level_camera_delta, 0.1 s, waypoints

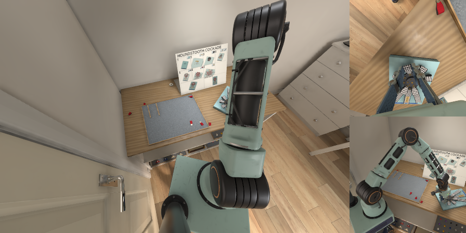R 393 675 472, 6 97 22, -97 1 23, 25. Base. Camera 730, 0 86 52, 100 0 0

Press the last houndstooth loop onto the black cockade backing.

R499501501499500498515 B500499500
